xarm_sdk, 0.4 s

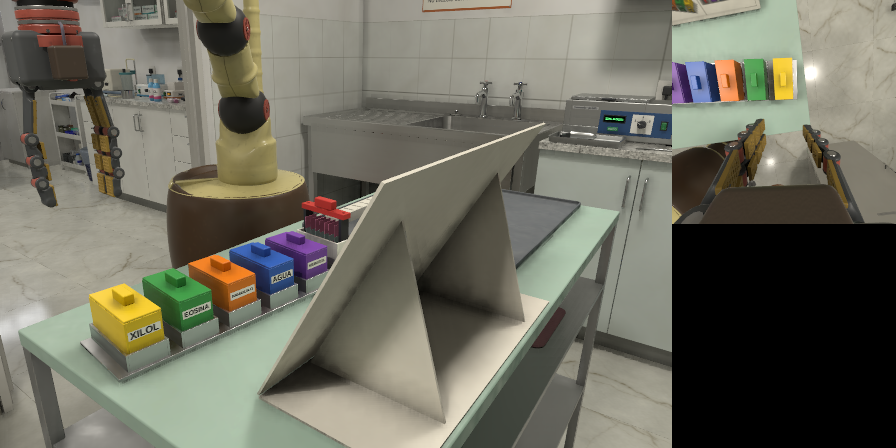R 164 -707 1069, 2 0 -100, -44 -90 -1, 60. Base. Camera 654 -1190 1226, -28 90 -32, 95 30 0
arm.set_servo_cartesian([163.8, -707.1, 1069.3, -179.7, -1.1, -26.1])
arm.set_gripper_position(389)
base.move(0.0, 0.0, 0.0)

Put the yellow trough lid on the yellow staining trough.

finish()
